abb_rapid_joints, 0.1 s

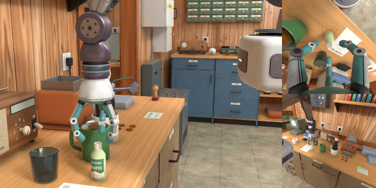R joints -6 61 99 20 -89, 439 42 965, 0 0 -100, -10 100 0, 55, tips 0 -34 123, 29 17 123, -29 17 123. Torso joints 830. Camera 179 689 1194, 24 -95 -20, -97 -24 0
MoveAbsJ [-6.2,61.3,99.2,19.5,-89.3], vmax, fine, tool0;
g_MoveTo 54.6;
Set_thumb [0.0,-34.1,123.2];
Set_index [29.4,17.0,123.2];
Set_middle [-29.4,17.0,123.1];
Set_torso [830.0];

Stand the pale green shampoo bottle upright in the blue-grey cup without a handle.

MoveAbsJ [-6.2,62.1,98.8,19.2,-89.3], vmax, fine, tool0;
g_MoveTo 54.1;
Set_thumb [0.0,-34.2,123.5];
Set_index [29.9,17.1,123.2];
Set_middle [-29.4,16.8,123.2];
